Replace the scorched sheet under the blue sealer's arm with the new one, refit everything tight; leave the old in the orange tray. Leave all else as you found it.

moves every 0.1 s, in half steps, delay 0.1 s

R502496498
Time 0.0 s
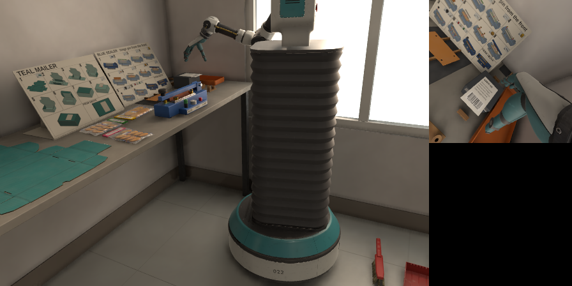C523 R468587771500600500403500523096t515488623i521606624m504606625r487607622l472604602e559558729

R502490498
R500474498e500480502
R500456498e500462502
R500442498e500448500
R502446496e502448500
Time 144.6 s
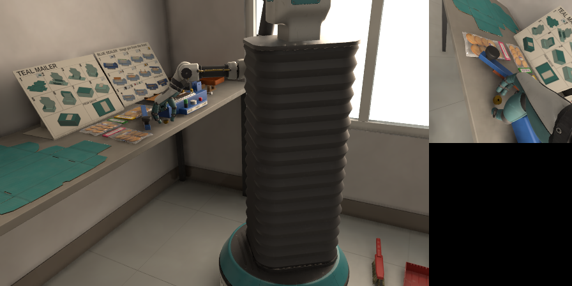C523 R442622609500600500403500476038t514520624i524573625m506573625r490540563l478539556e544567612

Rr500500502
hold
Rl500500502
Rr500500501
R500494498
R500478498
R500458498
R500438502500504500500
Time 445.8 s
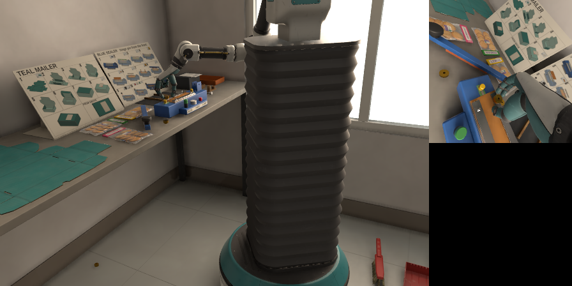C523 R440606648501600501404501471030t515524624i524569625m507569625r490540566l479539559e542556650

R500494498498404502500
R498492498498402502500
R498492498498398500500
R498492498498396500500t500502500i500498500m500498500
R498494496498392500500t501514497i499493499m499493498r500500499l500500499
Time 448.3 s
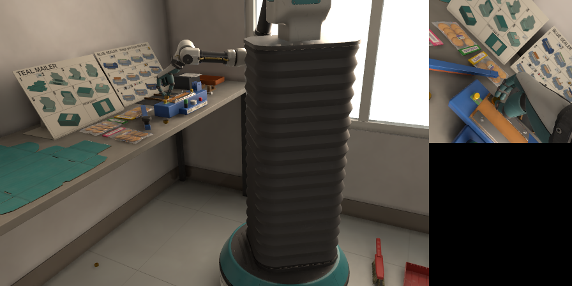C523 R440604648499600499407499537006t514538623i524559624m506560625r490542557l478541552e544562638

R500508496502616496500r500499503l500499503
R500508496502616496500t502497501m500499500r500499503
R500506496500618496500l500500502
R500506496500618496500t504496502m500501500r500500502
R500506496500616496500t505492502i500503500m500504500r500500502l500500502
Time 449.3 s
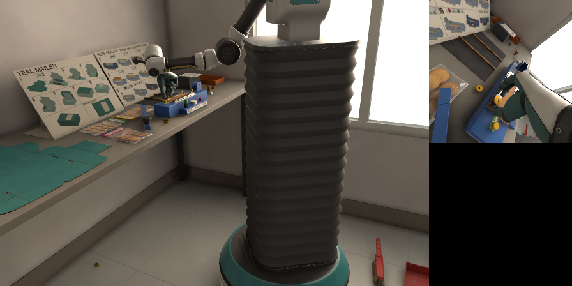C523 R439606648499600501535500594029t515525624i524569625m507569625r490541565l478540559e511554613

Rt499500500
Rt499502500
hold
R504498498
hold
hold
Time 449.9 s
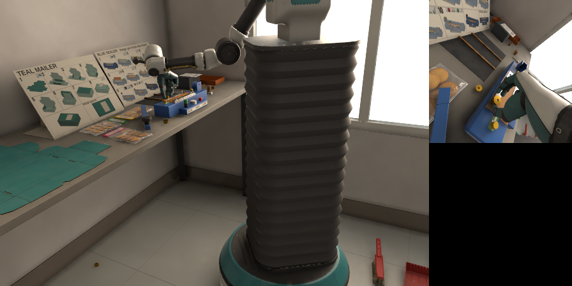C523 R440606648500600501535499594031t515524624i524570625m507570626r490540566l479539559e511554613

hold
R502478496500498500500
R503464492500494500500t500497500i500503500m500504500
R503464488500484500500
R504478482500472500500m500503500
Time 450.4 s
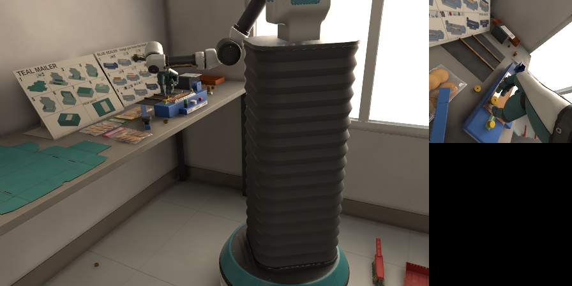C523 R440601647500600500531500595035t515522624i524572625m507572626r490540566l479539559e513555613

R504488474500460500500
R505494466500448500500
R504496456500434500500
R505498448500420500500
R507498444500414500500
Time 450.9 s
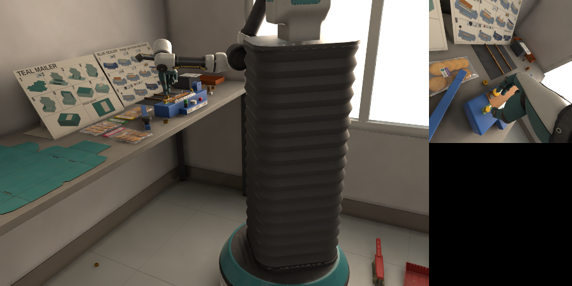C523 R441600638500600500482500598037t515521624i524572625m507573626r490540566l479539559e525562608

R507498442500410500500
R508498440500408502500
R505498442500408502500
R505496442500408502500
R505496442500408500500
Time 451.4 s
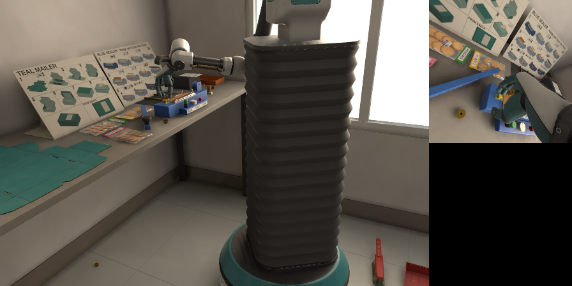C523 R442600625500600501422500563037t515521624i524573625m507573626r490540566l479539559e539565606

R505498444498414500500
R503498450498422500500
R502500456498432500500
R501504462500440500500
R503520468498450500500
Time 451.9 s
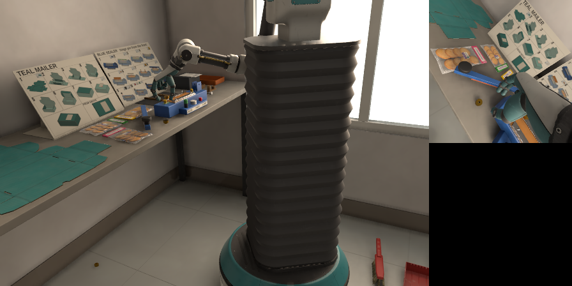C523 R442600612500600501400500496037t515521624i524573625m507573626r490540566l479539559e545567609

R502538474498460500500
R501554484498474500500
R501558492500488500500
R502548496500496500500
R502532496
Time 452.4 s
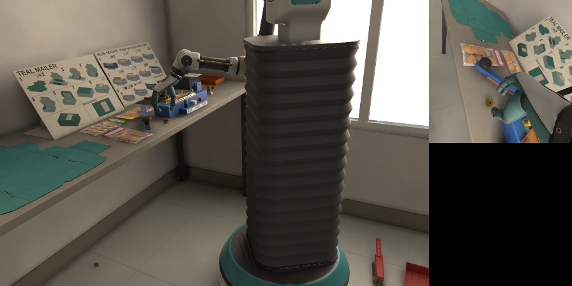C523 R443612609500600500403500475037t515521624i524573625m507573626r490540566l479539559e545567612

R502514498
R500504498
hold
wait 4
R498498498
hold
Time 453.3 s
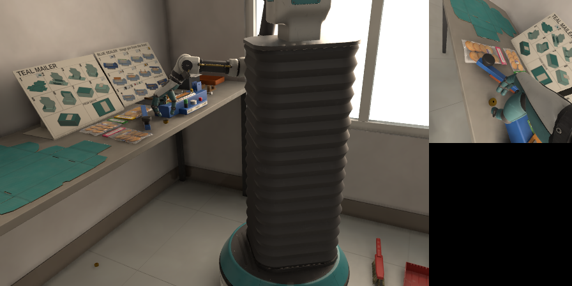C523 R442615609500600500403500475037t515521624i524573625m507573626r490540566l479539559e545567612

hold
hold
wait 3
R500512500
R500526502
R500532502
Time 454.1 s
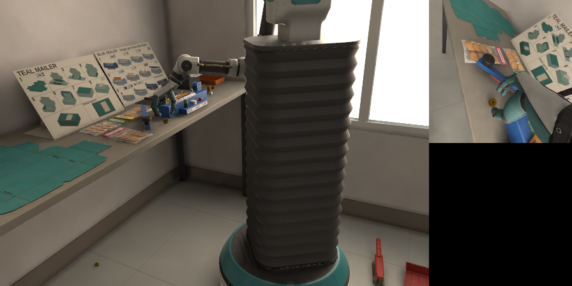C523 R442616609500600500403500475037t515521624i524573625m507573626r490540566l479539559e544567612

R500528500
R500522498
R500516498
R500508498
hold
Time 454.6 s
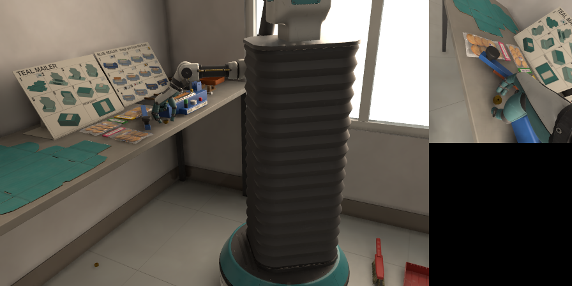C523 R442623609500600500403500475037t515521624i524573625m507573626r490540566l479539559e544567612

hold
Rt500506500i500496500m500494500
hold
Ri500496500m500494500
Rt500505500i500496500m500494500
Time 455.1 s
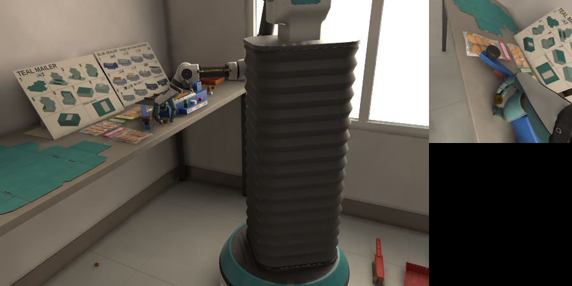C523 R442623609500600500403500475027t515526624i524569625m507568626r490540566l479539559e544567612

Rt500504500i500496500m500494500
Rt500504500i500496500m500494500
Rt500504500i500496500m500494499
Rt500499500i500496500m500499499
Ri500496500
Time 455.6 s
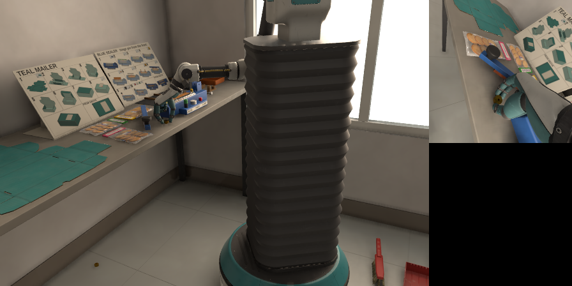C523 R442623609500600500403500475017t516530625i524563625m507561626r490540566l479539559e544567612

Rt499502499i500500501m500499499
Rt500508498i500500499m500496499r500500499
R500494498t501512498i499498499m500495499r500500497l500500497
R500490498t501507499i500498499m500497499
R500482498m499496499r500500497
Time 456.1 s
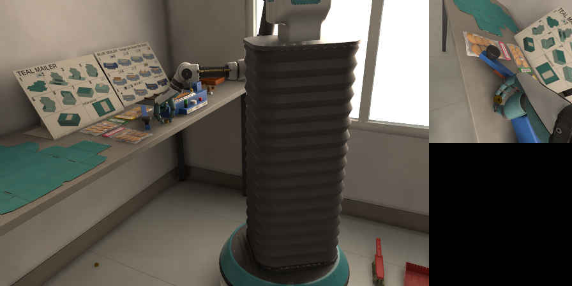C523 R442623609500600500403500475016t515532624i524563625m507561625r490540564l479539558e544567612

R500476498t500507498i499496499m499495498r500500497l501501498
R500468498l501501498
R500462498t500508498i499495499m500494498r500500497l501501498
R502464500t500509498r500500497l500500498
R502472500l500500498
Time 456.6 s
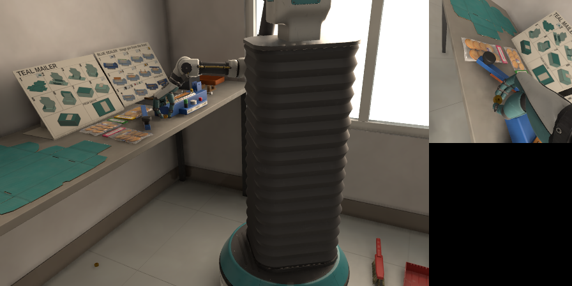C523 R442615609500600500403500475015t516531625i524562625m506560625r490540560l479540554e544567612

R500484498m500495498r500501497l500500498
R500492498
hold
Rt500510497r500501499l500501499
hold
